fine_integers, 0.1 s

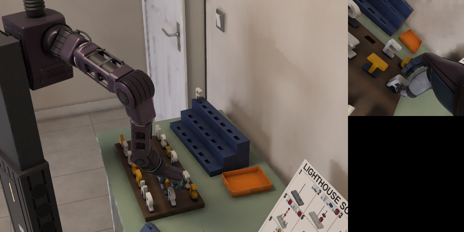R 229 -439 79, 0 0 -100, 93 -36 0, 31, tips 12 17 104, 20 61 105, 5 61 105, -9 34 55, -18 33 50. Base. Camera -541 -1447 1063, 54 69 -48, 77 -64 -4
22911,-43938,7865,25854,17804,-2,3076,1231,1746,10445,2003,6065,10526,484,6098,10512,-866,3373,5514,-1804,3266,5004,0,0,0

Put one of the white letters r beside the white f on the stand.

22894,-43936,7867,25851,17804,0,2192,1231,2246,10445,2003,5565,10526,484,5598,10512,-870,3379,5519,-1783,3258,5003,26,1,1
